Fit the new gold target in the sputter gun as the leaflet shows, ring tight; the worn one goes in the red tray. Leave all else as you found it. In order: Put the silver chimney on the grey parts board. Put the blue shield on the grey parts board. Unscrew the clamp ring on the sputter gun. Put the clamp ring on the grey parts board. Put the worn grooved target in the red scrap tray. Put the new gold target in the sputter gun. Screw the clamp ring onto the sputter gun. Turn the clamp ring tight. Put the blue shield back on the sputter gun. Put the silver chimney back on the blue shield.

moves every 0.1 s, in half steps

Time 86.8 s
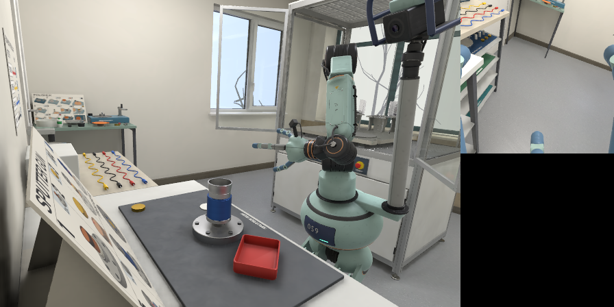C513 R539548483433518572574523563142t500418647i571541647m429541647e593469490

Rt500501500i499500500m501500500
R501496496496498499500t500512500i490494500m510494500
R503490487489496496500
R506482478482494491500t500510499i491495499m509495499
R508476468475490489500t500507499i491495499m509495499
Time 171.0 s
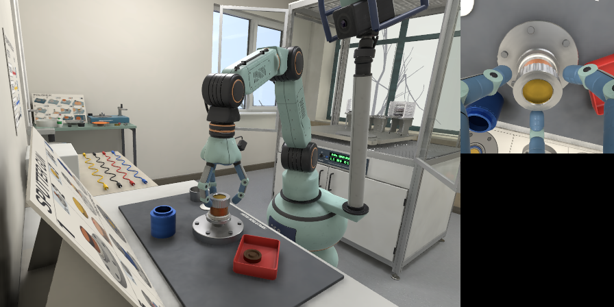C513 R496562401500600500550500413061t500461647i534520647m467519646e541477472

R500500500500394498500
R500500500500398500500
R500500500500412500500
R500500500500434500500
R500500500500464500500
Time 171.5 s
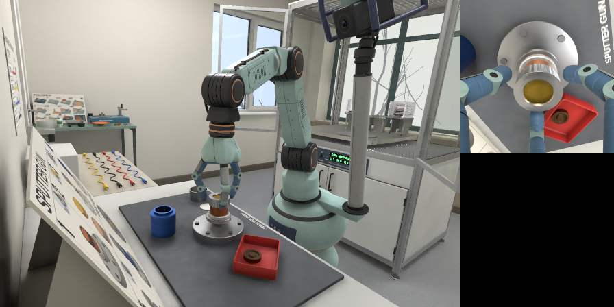C513 R496562401500600500597500474061t500461647i534520647m467519646e541477472

R500500500500488500500
hold
hold
R500500500500502500500t500507500i494497500m505498501
R500500500500504500500t500513500i489494500m510495501
R500500500500510500500i490494500m510494500
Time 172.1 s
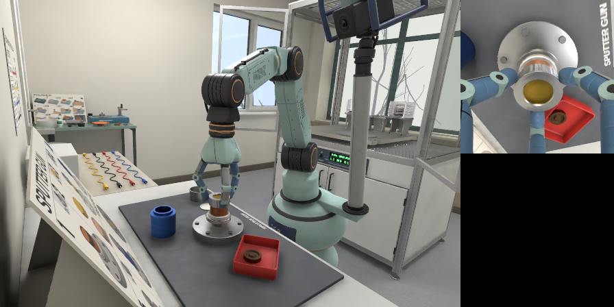C513 R496562401500600500597500474048t500469647i528517647m472516647e541477472

R500500500500516500500t500506498i492495497m508495497
R500500500500532500500t500512494i483490492m516490492
R500500500500550500500t500519491i474485486m524486487
R500500500500576502500t500520492i474486487m524486488
R500498500500598502500t500521491i473486486m525485487
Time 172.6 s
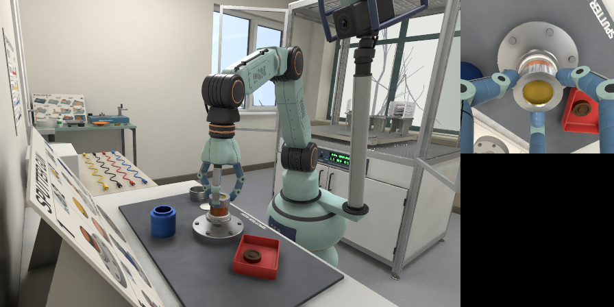C513 R496562401500600500573500432045t500470646i527515646m474516646e541477471

R500498498500608500500
R500498498500610500500
R500498498500610502500
R500498498500610502500
R500498498498608502500
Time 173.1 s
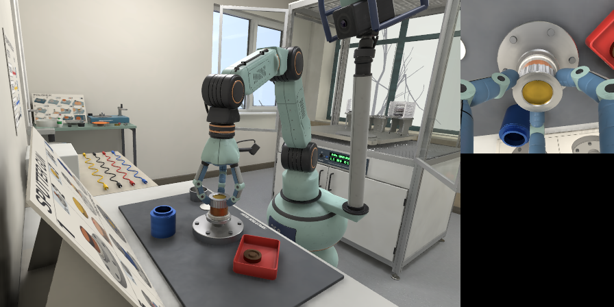C513 R496562401500600500480500402045t500470646i527515646m474515646e541477471

R500498498498608502500
R500498498500608500500
R498498498500610500500
R498498498500608502500
R498498498500610502500
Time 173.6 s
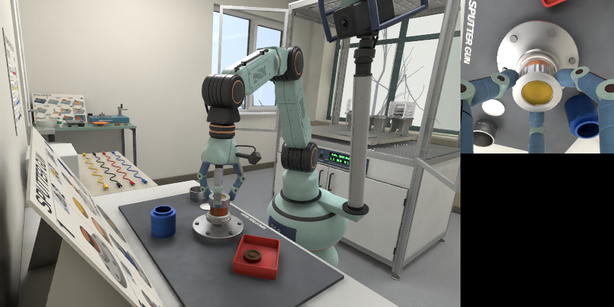C513 R496562401500600500406500466045t500469646i527515646m473515646e541477471

R498498498500608502500
R498498498500608502500
R498498498498610502500
R498498498498610502500
R498498498500610502500
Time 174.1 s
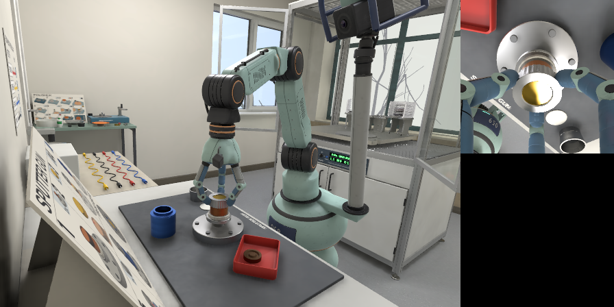C513 R496562401500600500422500562045t500470646i526515646m473515646e541477472

R498498498500608502500
R498498498500610502500
R498498500500608502500
R498498500500592500500
R498498500500570500500
